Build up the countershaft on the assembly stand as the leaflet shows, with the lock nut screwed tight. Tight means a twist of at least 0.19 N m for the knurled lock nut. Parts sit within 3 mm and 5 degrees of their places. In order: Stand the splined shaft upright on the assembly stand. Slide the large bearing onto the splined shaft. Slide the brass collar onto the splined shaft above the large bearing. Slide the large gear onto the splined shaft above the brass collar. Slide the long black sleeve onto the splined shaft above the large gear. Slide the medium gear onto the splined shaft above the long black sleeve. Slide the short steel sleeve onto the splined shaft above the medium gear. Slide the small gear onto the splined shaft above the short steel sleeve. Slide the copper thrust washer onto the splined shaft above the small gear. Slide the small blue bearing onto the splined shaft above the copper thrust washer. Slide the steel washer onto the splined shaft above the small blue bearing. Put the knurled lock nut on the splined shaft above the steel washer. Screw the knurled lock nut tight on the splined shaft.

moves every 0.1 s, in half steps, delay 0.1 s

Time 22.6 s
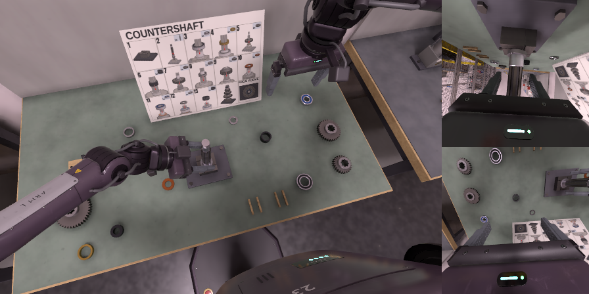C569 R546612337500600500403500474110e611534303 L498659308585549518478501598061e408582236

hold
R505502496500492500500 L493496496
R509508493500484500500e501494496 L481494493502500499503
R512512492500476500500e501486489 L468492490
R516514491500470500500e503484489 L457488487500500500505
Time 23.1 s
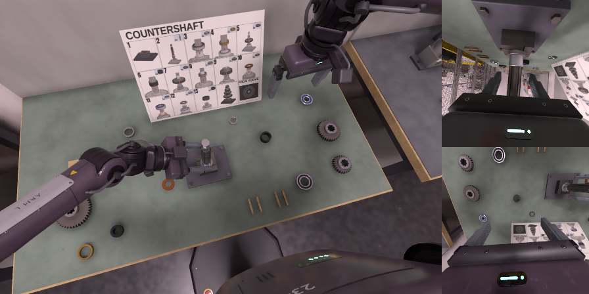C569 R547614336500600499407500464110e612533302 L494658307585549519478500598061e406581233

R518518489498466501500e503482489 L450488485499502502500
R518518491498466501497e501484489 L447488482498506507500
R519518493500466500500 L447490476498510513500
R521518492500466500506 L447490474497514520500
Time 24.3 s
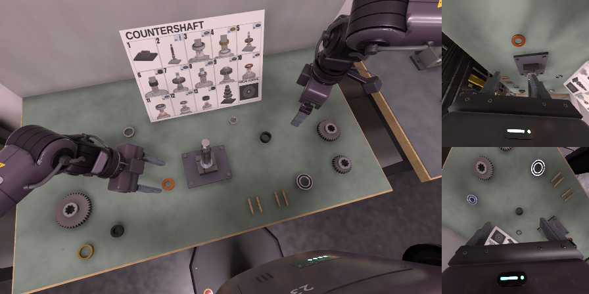C569 R558626331502600499461500408106e618532298 L461653288557582495509500600066e403566224

R519520493500466500500 L460496468503518526500
R517518493499466498500 L460496468503518526500
R516516491499466498500 L460498470505518526500
R518516491500466500500 L458500470505520526500
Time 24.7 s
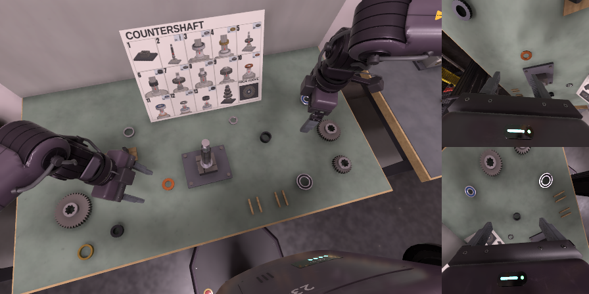C569 R562631330503600499486499401103e620533297 L451653282539592491522500598066e403563221

R520516490500466500500e515518502 L460502470508520527500
R520518490500468500497e518526505 L463502473507518525500
R518520491500468500507 L465504473509518524500
R519520493502466499500 L465506471509518524500
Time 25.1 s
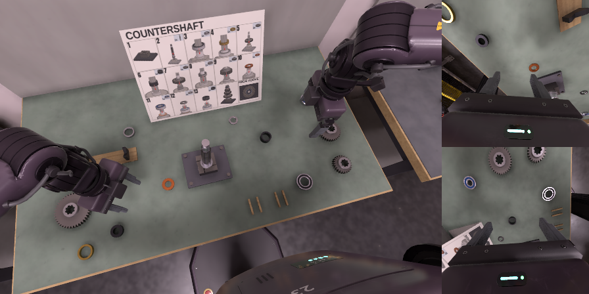C569 R566635329504600500512499401101e624537297 L442654276520598493536500593066e402563216

R519518493502466499500e513518501 L464506469509518524500
R516516491500466500500e515524502 L466506470511520524500
R516516491499466498500 L468508470512520521500
R518516491501466498497 L473510470512518521500
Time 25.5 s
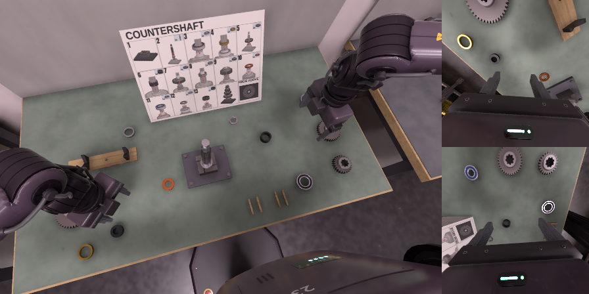C569 R569639327504600501538499408100e628540297 L434655269502600500549500587066e402566207

R516518491502466499500 L473510470514518521500
R516520491500466500496e514518498 L471512473514518521500
R518518491500468500506 L470514475514518521500
R519516493500468500500e515520496 L471516477516520520500e519520430
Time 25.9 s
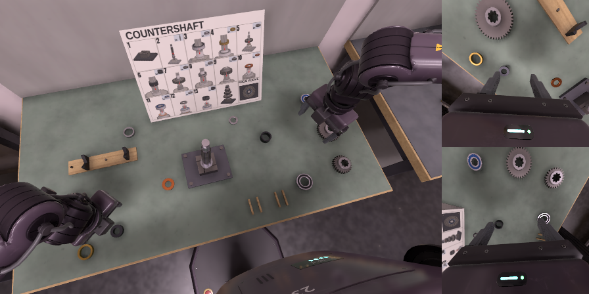C569 R573643326504600502561499421096e631543296 L428658264486598511561500579066e405571193

R517516493502466499500 L472514475518520520500
R516518491502466499500e515520496 L473512472518518518500
R516516489500466500500 L475512470518518518500
R518516491500466500497e517522493 L477514469518520518500
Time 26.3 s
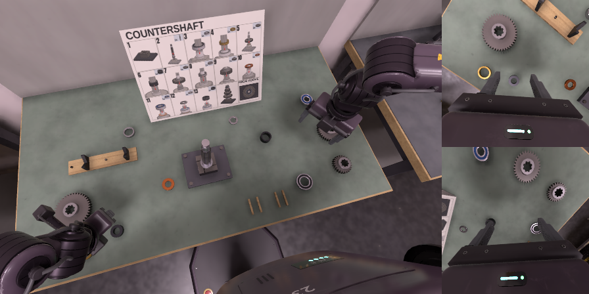C569 R576647324504600504580500439096e635548294 L421662258475593526572499569066e414575172

R519518493502466499507 L479512469520520517500
R519520493502466499500e516524491 L479512471521520515500e587478406
R519518493500466500500e519530488 L477512471523520514500e569460436
R517518495500468500506 L473512472523520514500e545450462
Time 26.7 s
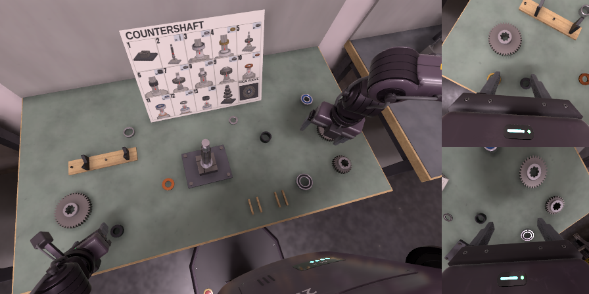C569 R580651323503600505593499462093e640553292 L416665251470585543582499558066e432571152

R517518493502466499500e518522484 L473510472523520514500e529456479
R516518491502466499500 L475510472525520514500e514462492
R516518489500466500500e522530481 L478510475525520514500e500472500
R514516492500468500500 L479508477522518512500e488482510
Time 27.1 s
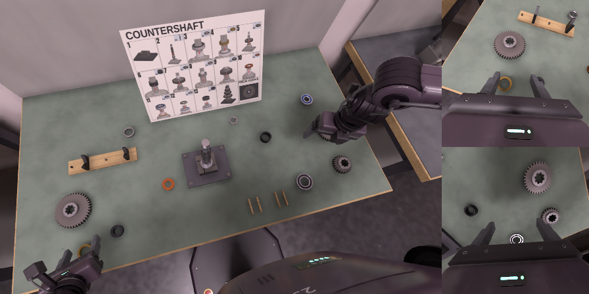C569 R583656322501600506599500488091e644558288 L410667246469573561589500545066e436562150

R513514494502474499500e515520485 L482506482519514509500e486492510
R507510496502482501500 L488504487514512506500
R505506494500490500500 L493504491e493502504
Re499500502
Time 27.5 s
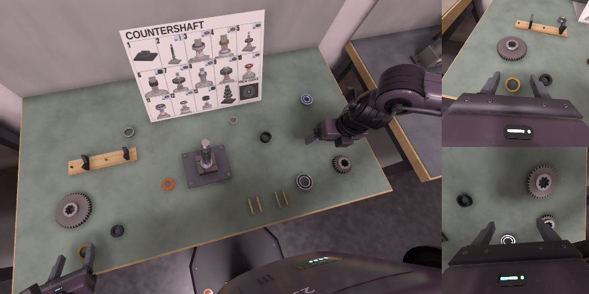C569 R585658321500600507600500503091e646561286 L407669243472565571593500537066e434561151

L502500499502500499500
hold
hold
hold
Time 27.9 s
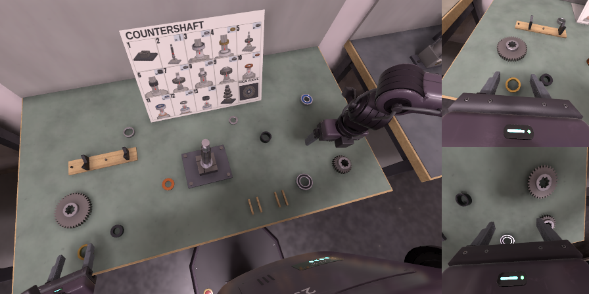C569 R585658321500600507600499503091e646561286 L408669243472564571593500537066e434561151

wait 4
R500500494504494501503
R499502490509488502500
R497506484513482502500
R497508482518476503497e524524466
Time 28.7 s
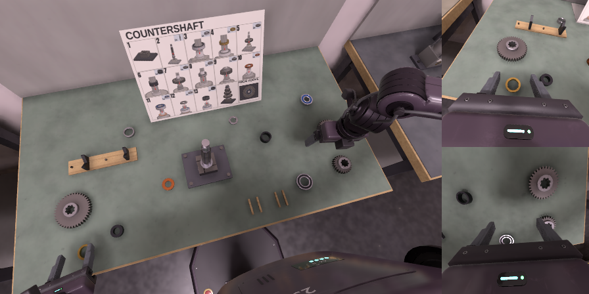C569 R585659319499599511600500509093e648563283 L407669243472564571593500537066e434561151

R496508480520474503500
R496508480520474505493
R494508481518474505500
R494508479518474505494
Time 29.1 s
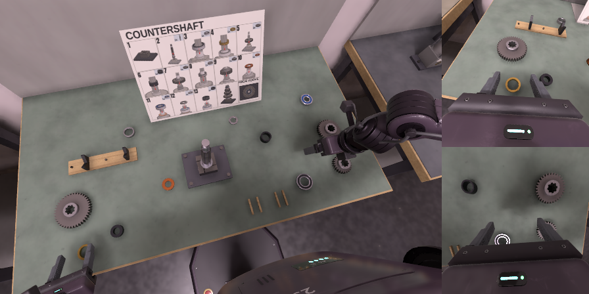C569 R584661315493597525596500529087e655569272 L408669243472564571593500537066e434561151

R492508479517472508500
R494508479517472510500e525512420
R492508479517474510500
R493508477517472510500
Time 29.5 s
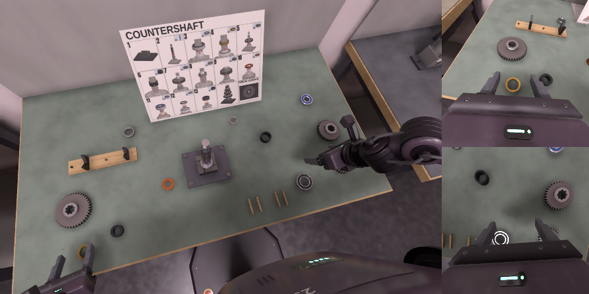C569 R582663311481592534588500548086e660571256 L408669243472564571593500537066e434561151

R490506478518472512500
R488508479516474512503
R489508476516474512500e502480458
R491506476515472515497
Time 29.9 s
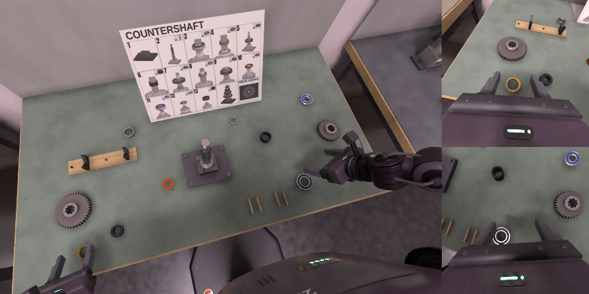C569 R579665306467586540576500565086e661569244 L408669243472564571593500537066e434561151

R493506475513472515500e498476480
R491508476513474515493
R488508474513474515500
R490506474513474515494e500484506
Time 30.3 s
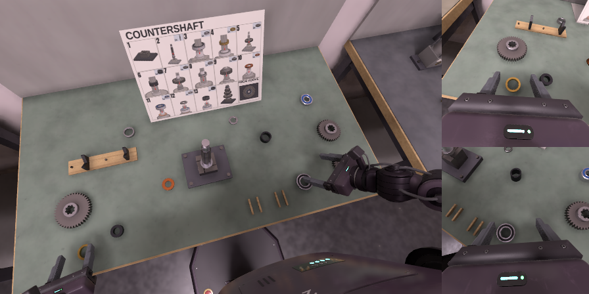C569 R577666301449577539561500579082e661565240 L408669243472564571593500537066e434561151

R490508474511474516500
R490508474509474516500e498494523
R492506479506478515500
R496504485505484511500
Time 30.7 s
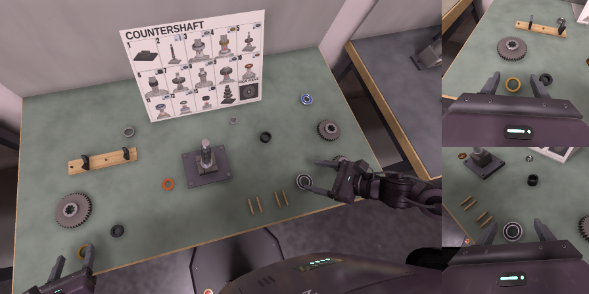C569 R575668295434567533545500589080e661563244 L408669243472564571593500537066e434561151

hold
hold
R501498498500500500500
hold
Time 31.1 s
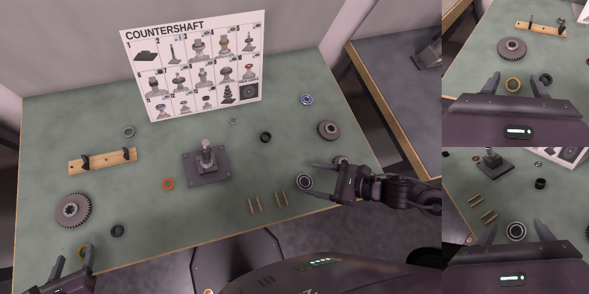C569 R575668294430564531540500592080e661563245 L408669243472564571593500537066e434561151

R500500500500500500503
R500508500
R500514500500500500495
R498522499
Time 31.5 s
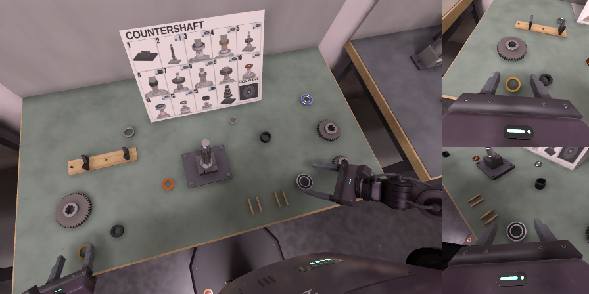C569 R575669294430564531540500592083e661564246 L408669243472564571593500537066e434561151

R496528499498500501489e496514538
R498530499
R498530499
R498526499
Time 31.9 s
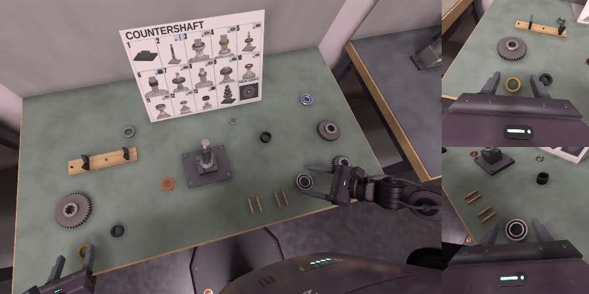C569 R574676294430564530540501592072e660568254 L408669243472564571593500537066e434561151

R498520499
R499510498
R501502498500500500503
hold
